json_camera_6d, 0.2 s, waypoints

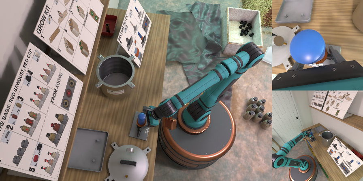R 30 188 1548, -63 42 65, -13 -89 44, 74. Base. Camera 1546, 2 -45 -89
{"arm": {"position": [0.030, 0.188, 1.548], "rotation": [-0.765, -0.198, -0.613, -0.126, -0.887, 0.444], "gripper": 0.074}, "base": [0.000, 0.000, 0.000]}

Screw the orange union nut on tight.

{"arm": {"position": [0.030, 0.188, 1.547], "rotation": [-0.736, -0.095, -0.670, -0.280, -0.859, 0.429], "gripper": 0.074}, "base": [0.000, 0.000, 0.000]}
